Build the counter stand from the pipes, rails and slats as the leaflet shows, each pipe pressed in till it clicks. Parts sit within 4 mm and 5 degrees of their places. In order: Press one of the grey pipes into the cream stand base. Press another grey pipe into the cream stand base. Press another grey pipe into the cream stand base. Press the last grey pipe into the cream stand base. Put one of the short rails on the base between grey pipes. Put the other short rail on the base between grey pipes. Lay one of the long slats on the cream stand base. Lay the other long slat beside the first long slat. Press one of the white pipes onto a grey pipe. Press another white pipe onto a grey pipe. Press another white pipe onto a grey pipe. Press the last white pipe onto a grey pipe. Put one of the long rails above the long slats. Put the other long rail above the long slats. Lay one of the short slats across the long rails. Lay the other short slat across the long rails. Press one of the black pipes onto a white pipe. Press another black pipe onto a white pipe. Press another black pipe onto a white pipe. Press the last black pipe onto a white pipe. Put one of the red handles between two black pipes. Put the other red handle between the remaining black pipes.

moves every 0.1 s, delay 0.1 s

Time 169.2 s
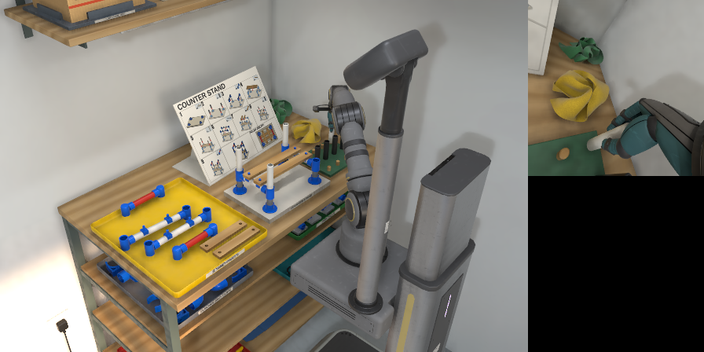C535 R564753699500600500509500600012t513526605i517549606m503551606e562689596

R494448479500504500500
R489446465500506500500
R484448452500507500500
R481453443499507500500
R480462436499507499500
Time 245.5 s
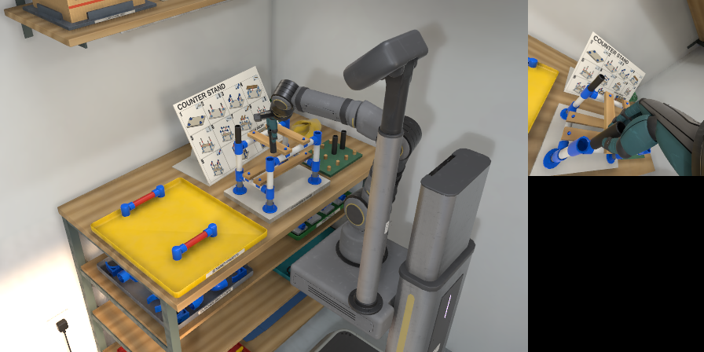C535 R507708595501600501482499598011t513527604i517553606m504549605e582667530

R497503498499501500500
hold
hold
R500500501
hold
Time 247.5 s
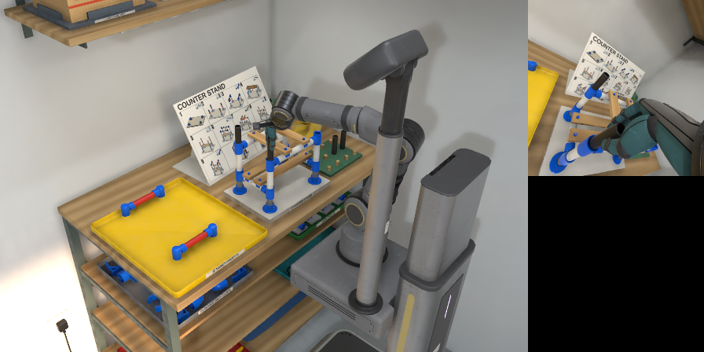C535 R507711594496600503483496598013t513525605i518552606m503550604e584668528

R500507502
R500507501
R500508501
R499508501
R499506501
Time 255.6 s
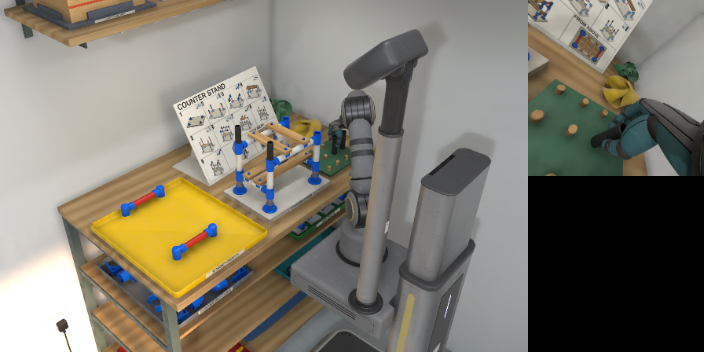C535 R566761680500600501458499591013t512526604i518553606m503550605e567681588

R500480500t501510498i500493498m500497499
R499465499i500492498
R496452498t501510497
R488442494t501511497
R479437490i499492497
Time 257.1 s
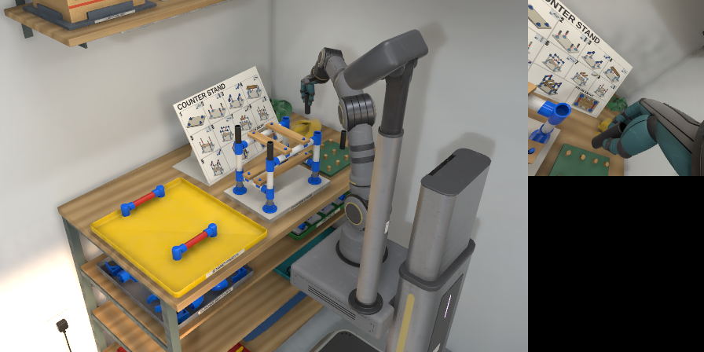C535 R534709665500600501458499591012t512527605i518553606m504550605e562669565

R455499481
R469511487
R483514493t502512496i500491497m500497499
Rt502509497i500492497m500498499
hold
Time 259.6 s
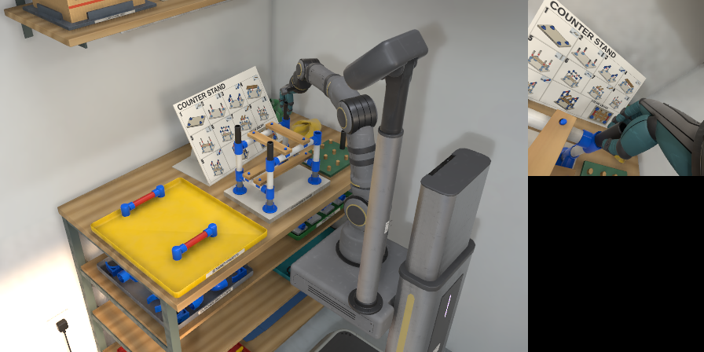C535 R521716658498600501458498591013t512526604i518553606m504550605e562668561

hold
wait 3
R500501501
hold
hold
R500501501
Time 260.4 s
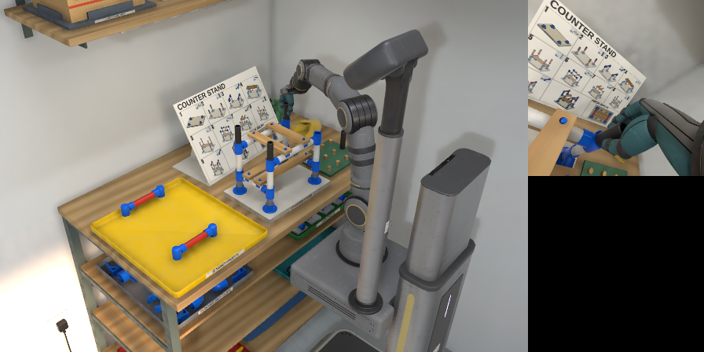C535 R521716658498600501458498591013t512526604i518553606m504550605e562668561

R500502501
hold
Rt501506499
Ri499495499
Rt501507498i499494498
hold
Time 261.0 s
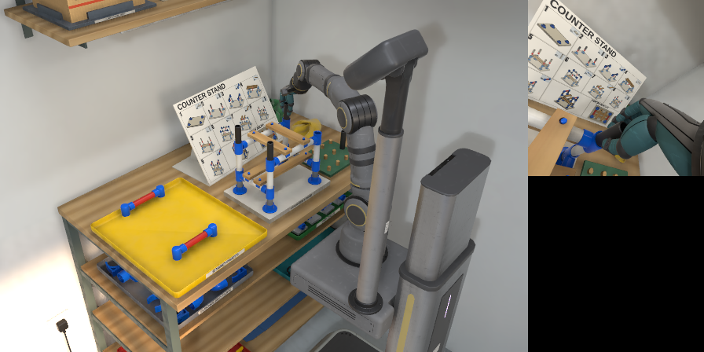C535 R521716658498600501458498591013t512526604i518553605m504550605e562668561

hold
R500500500t500503500i500497500
R500499500t500500501i500500501m500500501
Rt500499500i500501500m500501500
R500499500t500498500i500502500m500502500
R500498500t500498499i500502499m500503499
R499496500t500497500i500503500m500504500
R499488501t500492500i500507500m500509500
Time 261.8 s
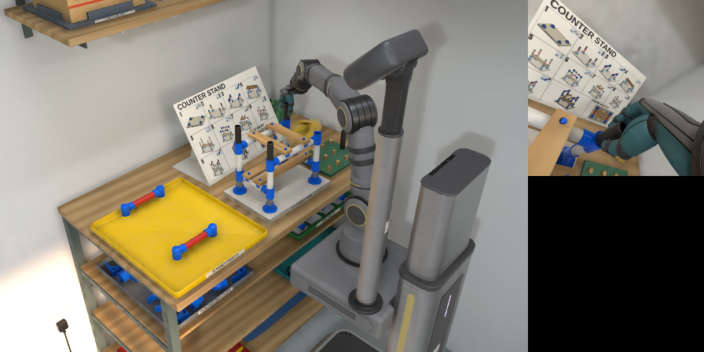C535 R521716658498600501458498591018t512523604i518556606m504553605e562668561

R499479501i500507500m500509500
R502464501m500507500
R507455503
R521463511
R535480521500500499500
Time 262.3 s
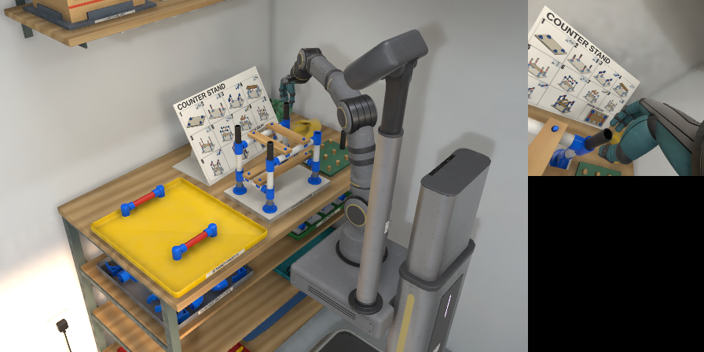C535 R522704658498600501458498591033t512517605i518563606m504562605e562668562

R546505528e497505516
R550523531
R551536530
R550542529
R550545528500500499500
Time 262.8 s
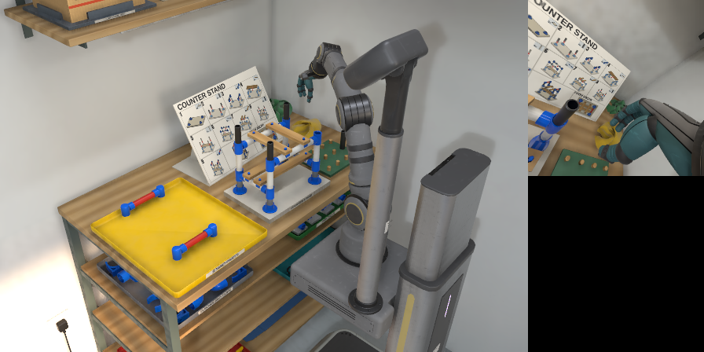C535 R540711669499600501458499591034t512516605i518563606m504562605e561670569

R549547528
R549548527
R549549527
R549549527
R549549527
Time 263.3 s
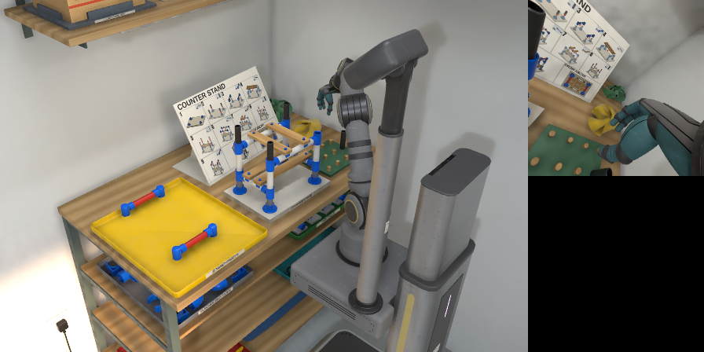C535 R559729680499600500458499591034t512516605i518563606m504562605e563675580

R547549527500500499500
R543547526
R534541521
R524534515
R513522508501500500500
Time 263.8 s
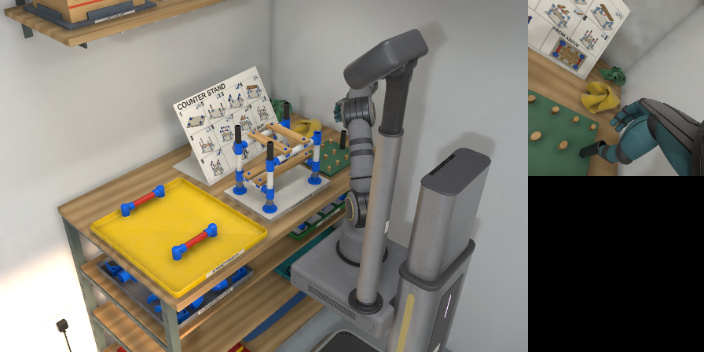C535 R574746689500600500458500591034t512516605i518563606m504562605e569684592

hold
hold
hold
hold
R500500500
R500501500
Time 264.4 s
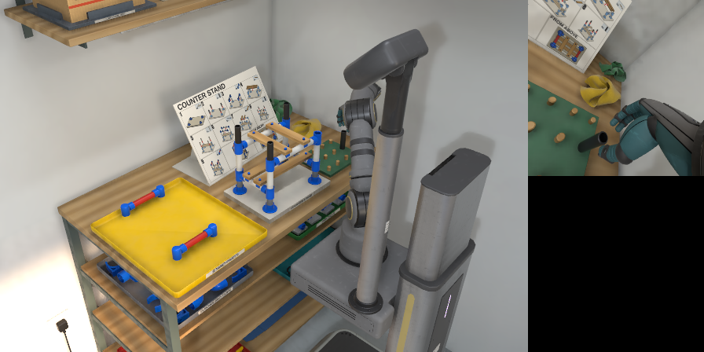C535 R575749690500600501458499591034t512516605i518563606m504562605e570685593

R499506499
R499514498
R499522498
R500527499
R500526500
R499523500499500499500
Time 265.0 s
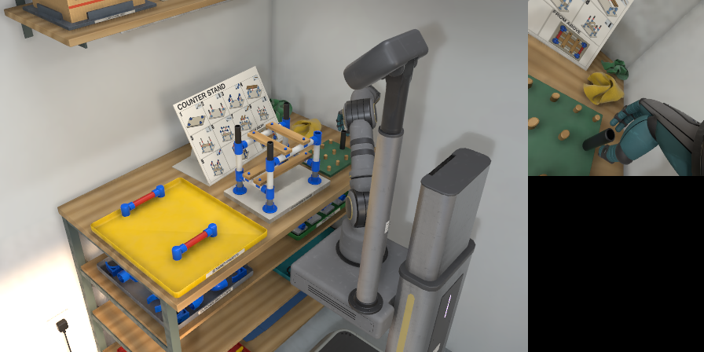C535 R575755689500600501458499591034t512516605i518563606m504562605e570687594

R499515500
hold
hold
hold
hold
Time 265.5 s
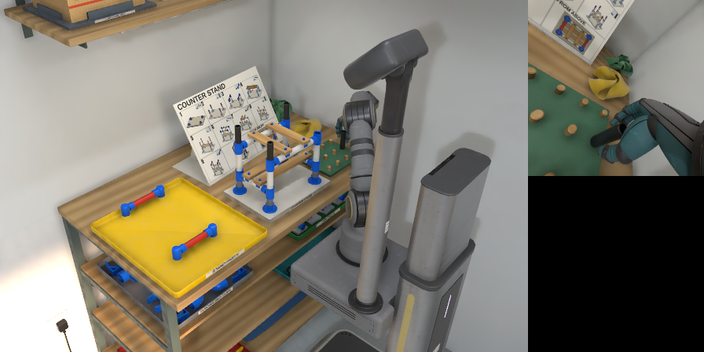C535 R575760689501600500458500591034t512516605i518563606m504562605e570688595

R499500500t501504500i500496500m500498500
R498500500t501507500i500494500m500495500
Ri500494500
Rt500506500i500493500m500495500
Rt500505500i500493500m500495500
Rt500504500i500493500m500495500
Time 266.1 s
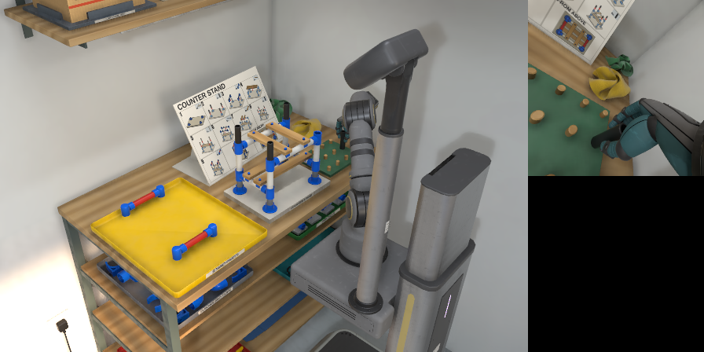C535 R575760689501600500458500591020t513524605i518555606m504557605e570688595

Rt500505500i500493500m500495500
Rt500500499i500498499m500495500
Rm500495500
Rt500506498i499494498m500500499
Rt501512497i499491498m500500499
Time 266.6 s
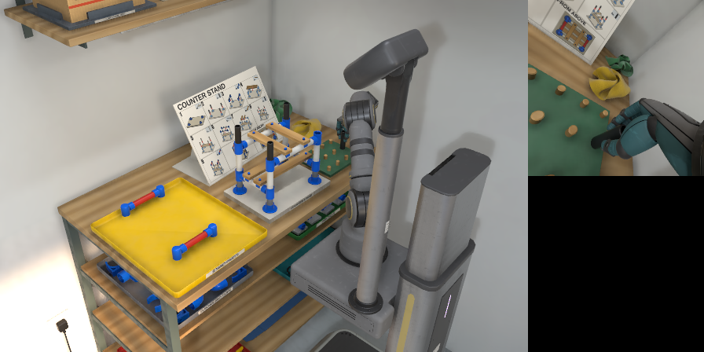C535 R575760689501600500458500591015t513523605i518551606m504550606e570688595

Rt501515497i499490498m500500499
Rt501513497m500498499
Rm500497499
hold
Ri499490497m500496499
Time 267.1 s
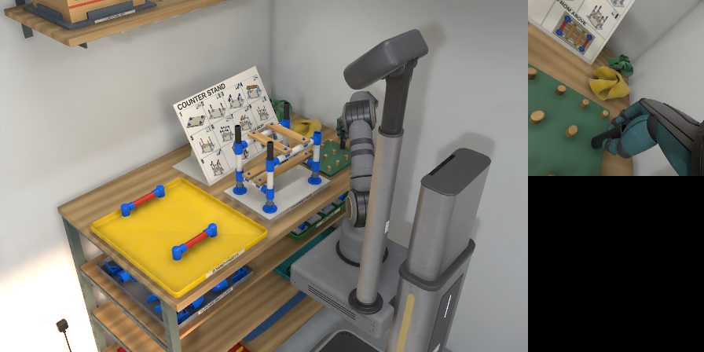C535 R575760689501600500458500591012t512526605i518550606m503552605e570688595

Ri499489496
hold
Rt502513496
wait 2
R499491499t502514496m500497498
R498480500500501500500i499489496
R498462500500502500500m501496498
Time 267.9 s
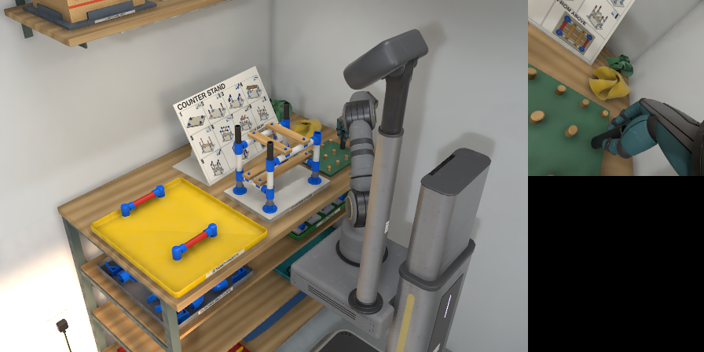C535 R575760689501600500458500591012t512526605i518550606m503551605e570688595

R497447499500505500500t502515496
R492435497500507500500
R486431492500510500500t502515495
R474434486500512500500
R464440480500513500500
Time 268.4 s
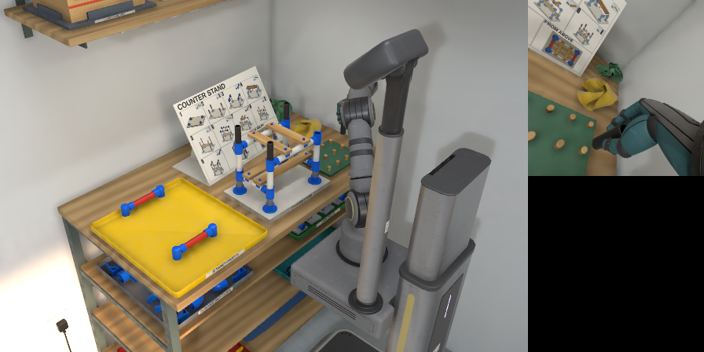C535 R572739688501600500465500594012t512526605i518550606m504551605e566681588

R454449471500513500500
R449457464500513500500e479476453
R449463455500513500500e485475447
R453466449500513500500
R461468442500513500500
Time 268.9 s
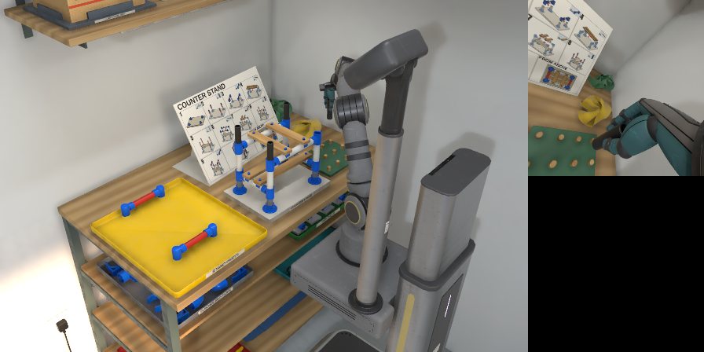C535 R557722678501600500480500598012t512526605i518550606m504551605e560673574

R470470436499513500500
R480471432499512501500
R488473432499512500500
R494477434500512500500
R497483439500512499500t503515495
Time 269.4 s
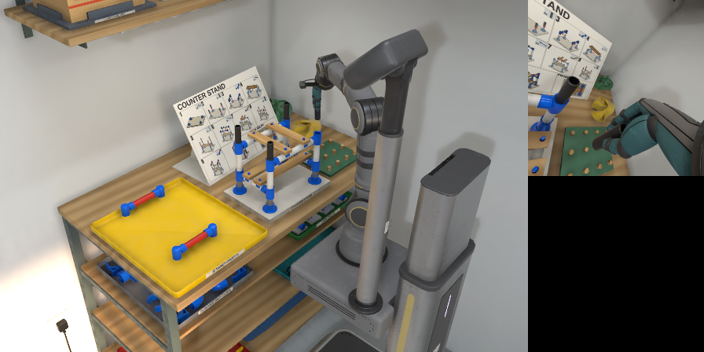C535 R545710653500600500496500600011t512527605i518550606m504551605e572665553

R498494450500510499500
R499505464500507499500
R499508479
hold
R500503496
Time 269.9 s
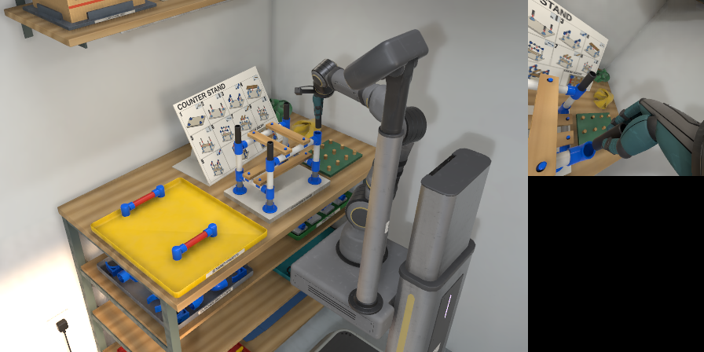C535 R544708635500600501508499600011t512527605i518550606m504551605e588667544

hold
hold
hold
R499501500500501500500t503514496
R500503500502501502500t503512497i499490497m500497499
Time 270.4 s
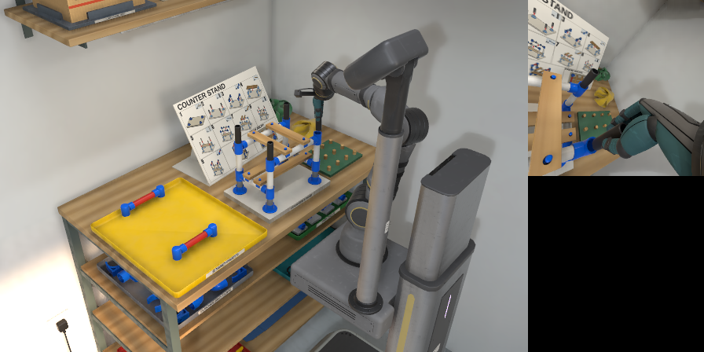C535 R545709634501600500509500600011t513527605i518550606m504551605e589667543

R500506499504501504500t502510497i499491497
R500508498504500505500i499492497m500498499
R500509499t501509497
R500508500
R500508500t501509498i499493498
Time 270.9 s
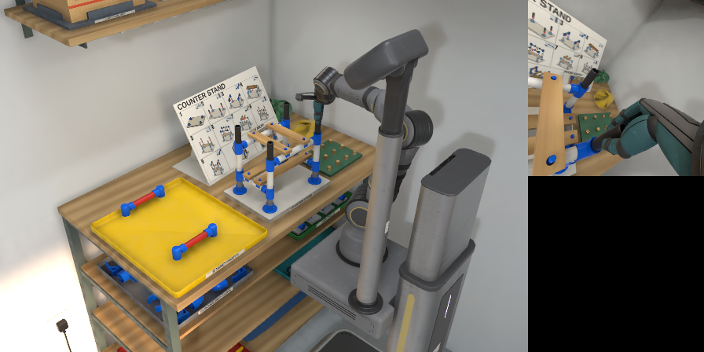C535 R544711633496600504509496599012t513526605i518550606m504551605e591668542

R500508500
R500508500
R500508500t501508498
R501507501
R501508501
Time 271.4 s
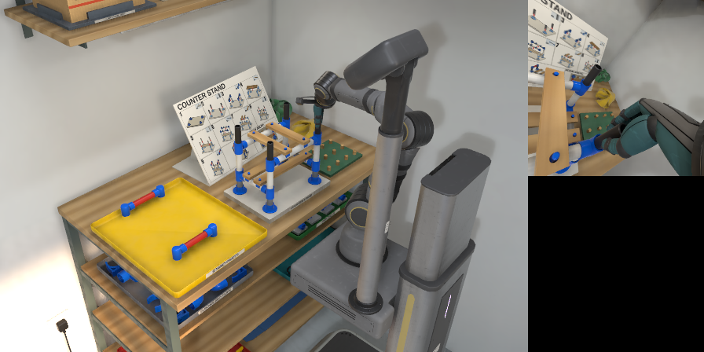C535 R545714633496600504509496599012t513526605i518550606m504551605e592668541

R501508501
R500507501
R500506501
R500506501
hold
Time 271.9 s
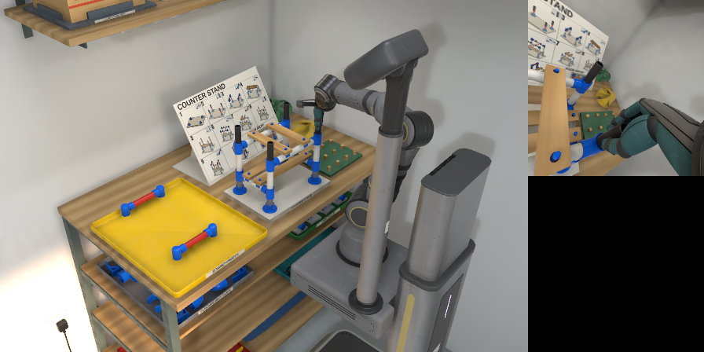C535 R545716633496600505509496599012t513526605i518550606m504551605e592668541

R500500501
hold
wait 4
R500500500t500504499i500496499m500499500
Rt500501500i500499500m500499500
R500499500t500499500i500501500m500501500
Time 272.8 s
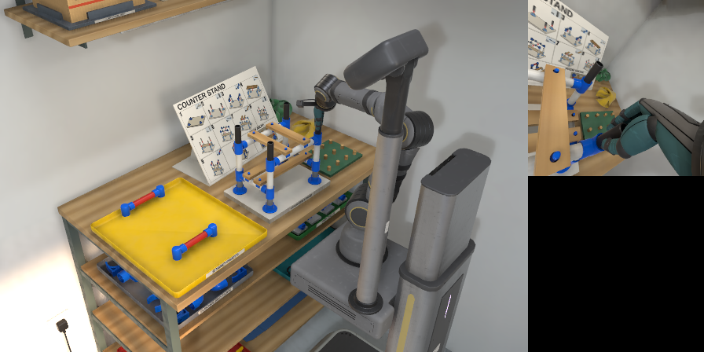C535 R545716633496600504509496599014t513525605i519551607m503552605e592668541

R499499500t500498500i500502500m500502500
R499498500t500498500i500502500m500503500
R499496500t500497500i500503500m500503500
R500487501500499500500t500493500i499510499m500508500
R499476501500498500500t500493500i499510499m500509500
R497462498500495500500m500506500
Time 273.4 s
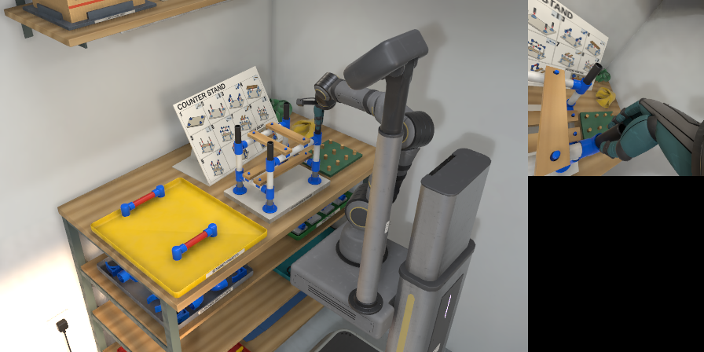C535 R545713633496600504509496600028t513519605i518559606m503560605e592668541

R491452493500492499500
R478450482500490499500
R464455472500488499500
R451469463500487499500i500499500
R444483458500487499500
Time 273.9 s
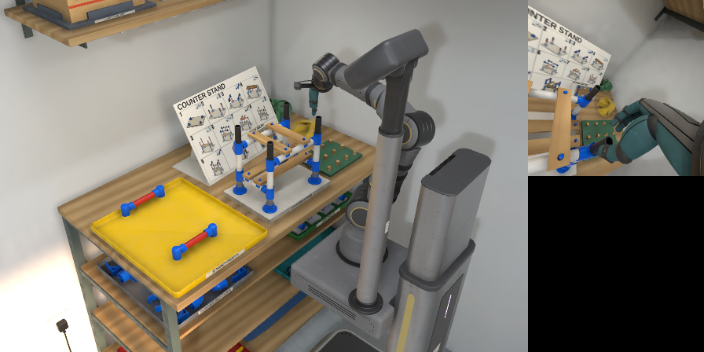C535 R538697628496600504498496600034t513516605i518563606m503562605e592668541

R442497455499487499500e497499504
R443506454499487499500
R444512454499487499500
R443515455499487499500
R442519456499487500500
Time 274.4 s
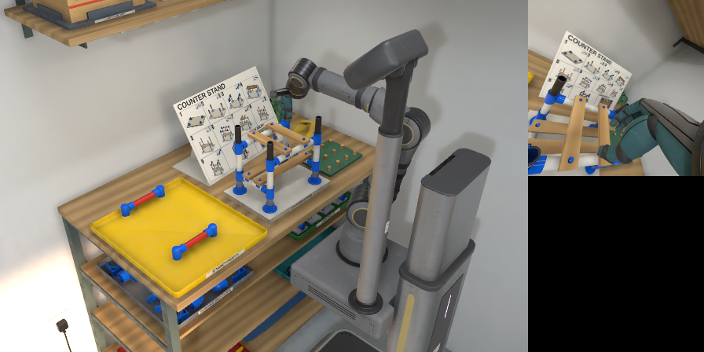C535 R515697608498600503479496598033t513516605i518562606m503562605e590667543

R442524456499487500500
R443530455499487500500
R445534454499486500500
R449538456500486499500
R453541459500486499500
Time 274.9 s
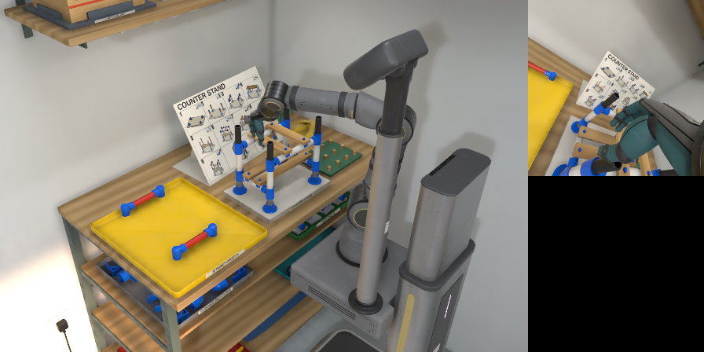C535 R493708591498600502462497593033t513516605i518562606m503562605e582665544

R456543462500487500500
R457545463499487500500
R458547464499487500500
R458549463499487500500
R458551463499487499500
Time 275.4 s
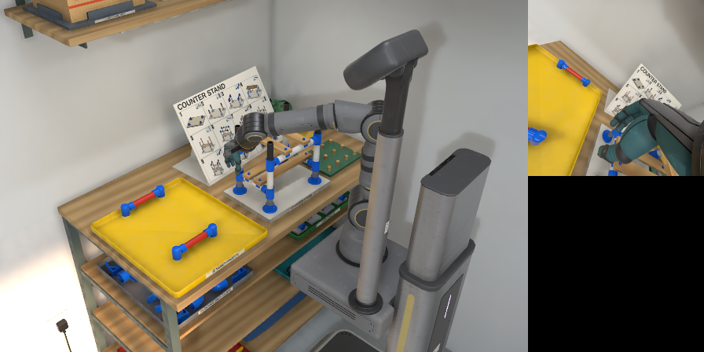C535 R479723578499600502449497586033t513516605i518562606m503562605e573665545

R458552463499487499500
R456552462499487499500
R455551462499486500500
R456550463499487500500
R459549465499488500500
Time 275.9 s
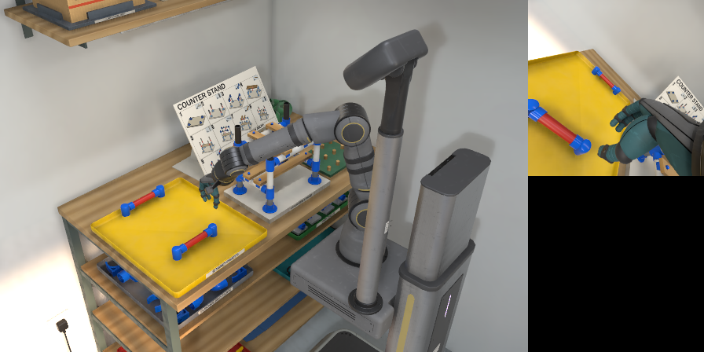C535 R460745562500600501433499575033t513516605i518562606m503562605e552668546

R468545473500490500500
R477538482500492501500
R487526491500495501500
hold
hold
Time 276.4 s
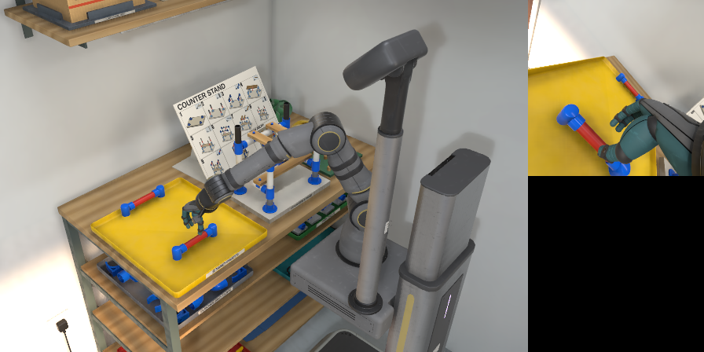C535 R451759554500600501426499568033t513516605i518562606m503562605e540673545

R499501501
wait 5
R501499502
hold
hold
hold
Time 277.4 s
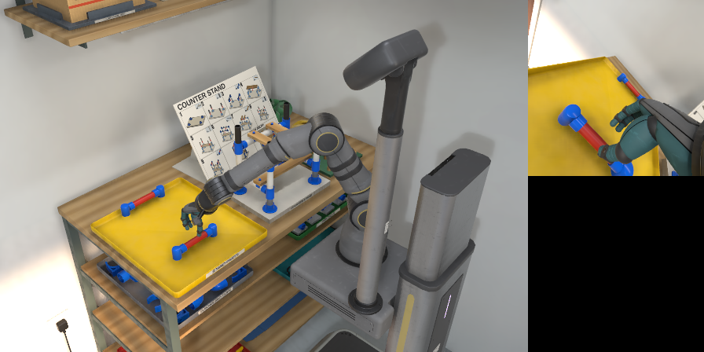C535 R451759554500600501426499568033t513516605i518562606m503562605e540673545

hold
R501510501e496502496
R501520501499500500500e492504495
R501527500
R501527501
R501520500
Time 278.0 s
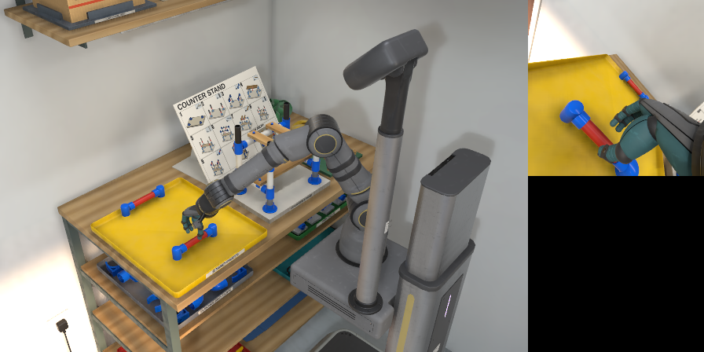C535 R451763554500600501426500567033t513516605i518562606m503562605e538674544

hold
hold
R500501501
hold
hold
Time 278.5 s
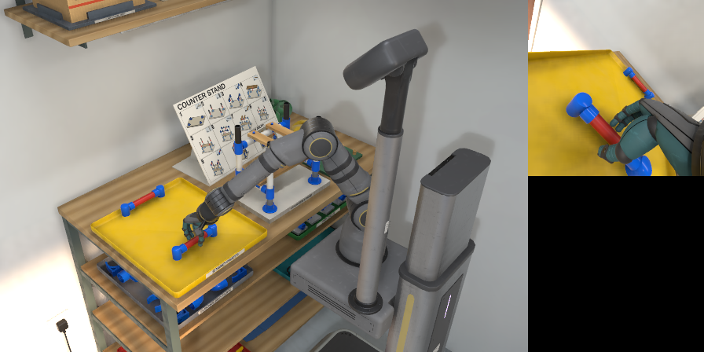C535 R451768554500600500426500568033t513516605i518562606m503562605e536676544

R500500502t500505500i500496500m500498501
R500502502t500507500i500494500m500496501
Ri500494500m500495500
Rt500506500i500494500m500494500
Rt500505500i500494500m500494500
Rt500506500i500494500m500494500
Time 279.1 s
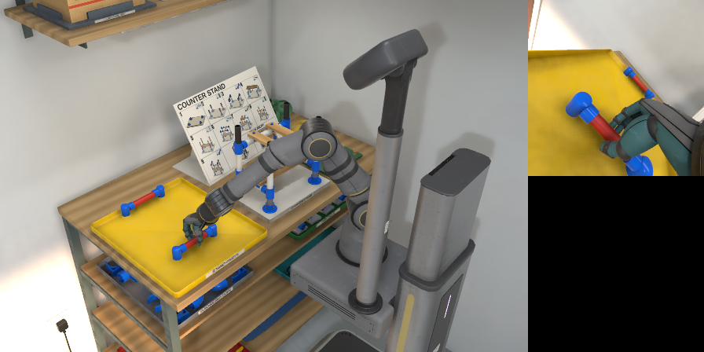C535 R451769554500600500426500568021t513523605i518555606m503557605e536676544

Rt500501499i500498499m500494499
Rt500503499i500497499m500498499
Rt501510497i500493498m500498499
Rt501517495i500490497m500497498
Rt502520494i499488496m500495498
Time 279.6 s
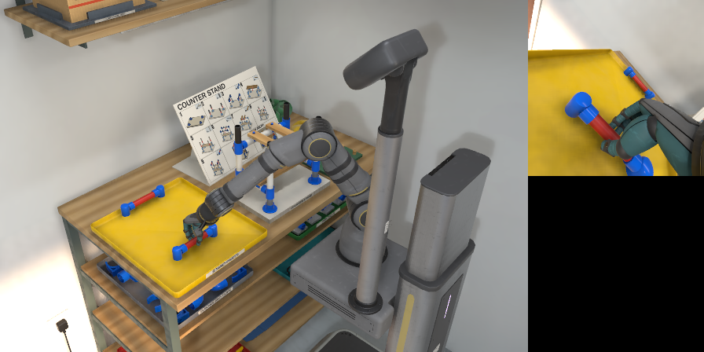C535 R451769554500600500426500568016t513524605i518552606m503553606e536676544

Ri499488496
R500498501m500494498
R500491501
R500482500
R500472500
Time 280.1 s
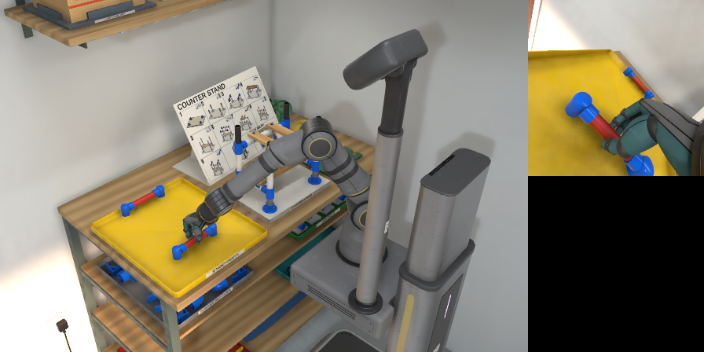C535 R451767554500600500426500568014t513526605i518552606m503553605e536676544

R501467500
R501472500
hold
hold
hold
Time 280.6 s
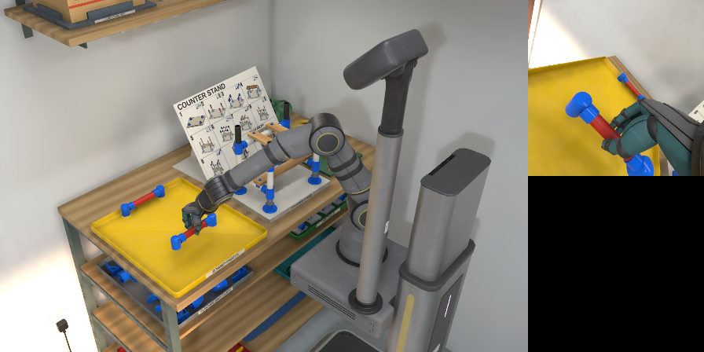C535 R451759554500600500426500568014t513526605i518552606m503553605e540673545

hold
hold
R507491508
R514481516
R523469527
R529461534
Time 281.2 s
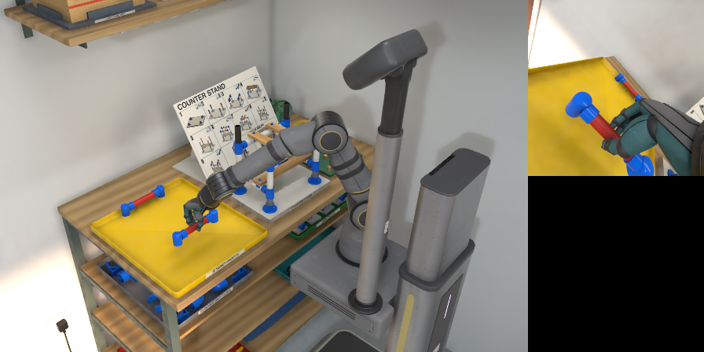C535 R453756556500600500426500568014t513526605i518552606m503553605e542672545

R535455539
R539452542
R541450544
R540449545
R540447546
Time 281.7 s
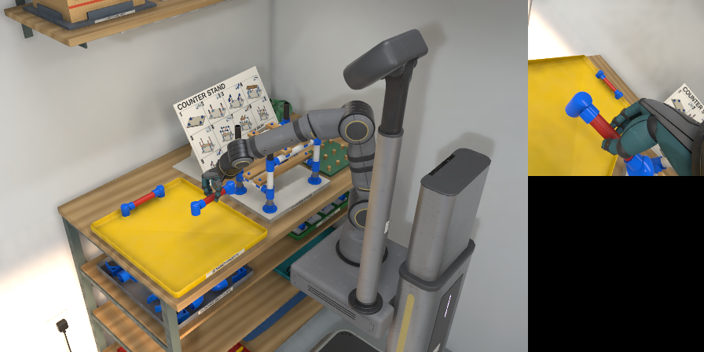C535 R468737573500600500426499567014t513526605i518552606m503553605e563665547

R539445546
R540446546
R539449546
R538456543500505500500
R535463540500511499500
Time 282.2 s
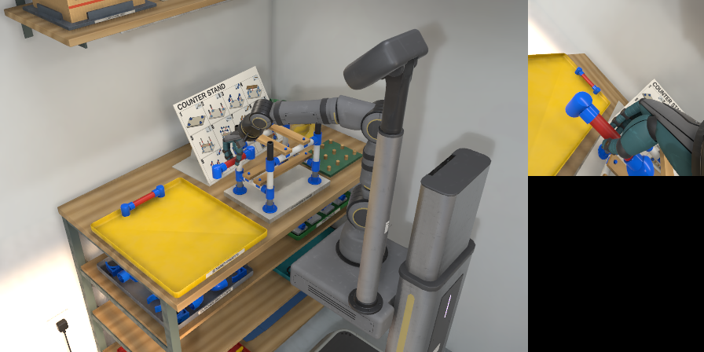C535 R483717590500600500427500568014t513526605i518552606m503553605e576665545

R531470536500518499500
R527475533500523499500
R526478531500526500500
R526479530501527500500
R527481529501527500500
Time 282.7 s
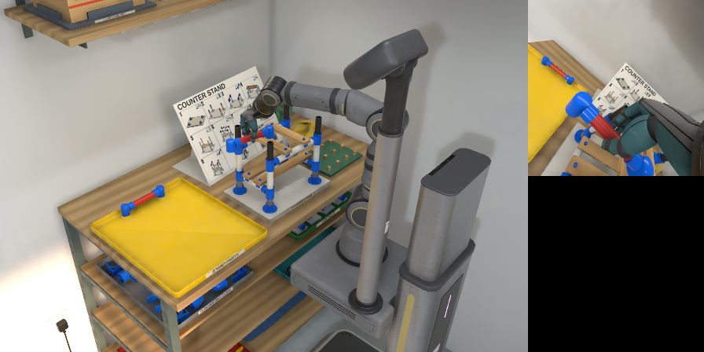C535 R493708602500600500445500584014t513526605i518552606m503553605e578665545

R527484530501527500500
R528486531500527500500
R528487532500527500500
R528488533500528500500
R527490533501528500500
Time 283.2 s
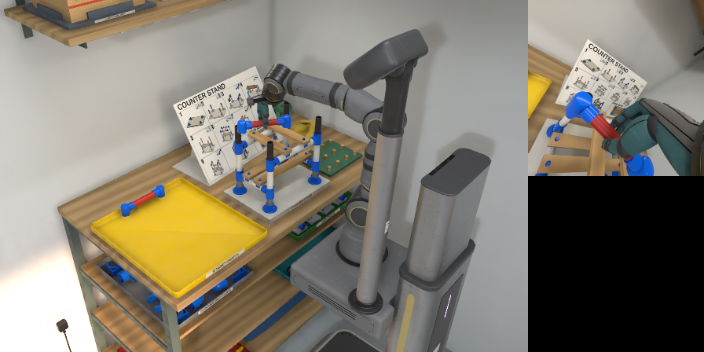C535 R504701614500600500482500598014t513526605i518552606m503553605e575665545

R526492533500528499500
R526493533500527499500
R527494534500527500500
R528494534501527500500
R529494534501527500500
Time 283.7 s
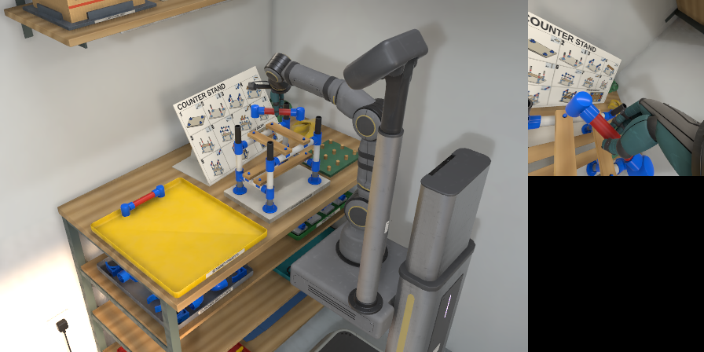C535 R513699626500600500514500599014t513526605i518552606m503553605e571665548

R530493534501527500500
R531494533500527500500
R531495532500528500500
R531500532500528499500
R529505531500527499500
